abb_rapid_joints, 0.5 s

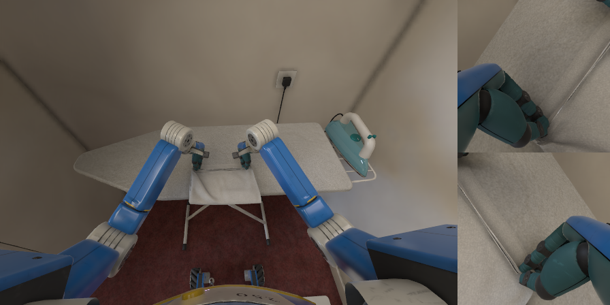R joints 24 12 -21 100 16 -94 16, 538 -90 904, -25 -6 -97, 93 25 -26, 0, tips 14 37 123, 22 46 124, 3 45 124. L joints 24 13 -21 99 17 -93 16, 546 95 904, -25 6 -97, -93 25 25, 0, tips 11 -33 124, 20 -37 120, 4 -46 125. Torso joints 707. Base. Head -3 51. Camera 130 -4 1492, 63 -3 -78, -5 -100 0
T_ROB_R: MoveAbsJ [23.6,12.3,-21.3,100.0,15.8,-94.0,16.3], vmax, fine, tool0;
T_ROB_R: g_MoveTo 0.0;
T_ROB_R: Set_thumb [14.5,36.7,122.6];
T_ROB_R: Set_index [21.8,46.3,124.3];
T_ROB_R: Set_middle [2.9,44.7,124.5];
T_ROB_L: MoveAbsJ [24.4,13.5,-21.0,98.7,17.3,-92.9,15.9], vmax, fine, tool0;
T_ROB_L: g_MoveTo 0.0;
T_ROB_L: Set_thumb [10.9,-33.5,123.9];
T_ROB_L: Set_index [19.6,-37.0,120.1];
T_ROB_L: Set_middle [4.4,-45.8,125.1];
Set_torso [707.0];
Set_base [0.0,0.0,0.0];
Set_head [-2.8,50.8];

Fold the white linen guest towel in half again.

T_ROB_R: MoveAbsJ [24.8,12.3,-20.9,97.9,16.0,-93.3,15.7], vmax, fine, tool0;
T_ROB_R: g_MoveTo 32.5;
T_ROB_R: Set_thumb [15.3,23.3,124.5];
T_ROB_R: Set_index [20.2,72.0,125.0];
T_ROB_R: Set_middle [3.8,70.2,125.0];
T_ROB_L: MoveAbsJ [25.8,13.5,-20.7,96.4,17.6,-92.2,15.3], vmax, fine, tool0;
T_ROB_L: g_MoveTo 29.4;
T_ROB_L: Set_thumb [15.6,-23.7,124.7];
T_ROB_L: Set_index [21.2,-68.4,124.7];
T_ROB_L: Set_middle [4.0,-69.7,125.0];
